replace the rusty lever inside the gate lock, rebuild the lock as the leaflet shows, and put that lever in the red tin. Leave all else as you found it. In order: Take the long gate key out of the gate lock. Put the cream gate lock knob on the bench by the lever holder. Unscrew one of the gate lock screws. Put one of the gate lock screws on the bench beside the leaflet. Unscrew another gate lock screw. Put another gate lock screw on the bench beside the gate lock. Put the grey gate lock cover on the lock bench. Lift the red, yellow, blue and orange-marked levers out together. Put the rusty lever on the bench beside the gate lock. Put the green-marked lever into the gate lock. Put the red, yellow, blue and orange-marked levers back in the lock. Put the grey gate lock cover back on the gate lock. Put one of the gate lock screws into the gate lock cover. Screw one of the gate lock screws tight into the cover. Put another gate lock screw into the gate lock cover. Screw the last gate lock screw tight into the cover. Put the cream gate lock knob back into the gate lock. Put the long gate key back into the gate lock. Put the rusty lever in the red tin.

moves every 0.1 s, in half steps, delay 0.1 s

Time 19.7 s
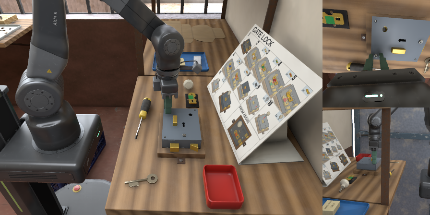C537 R503617405500600500512500401018e445486404

R500500500
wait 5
R500500500
hold
hold
hold
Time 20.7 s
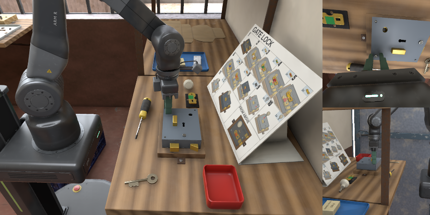C537 R504617405500600500511500401018e446486404

R498500501500550500500
R498500501500600500500
R500498500500614500500
R499498498500616500500
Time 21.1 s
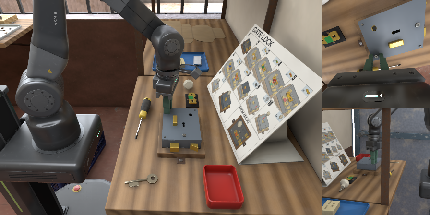C537 R504617405500600500454500411018e446486404

R499500498500618500500
R499500498500618500500
R500498500500616500500
R498498501500616500500
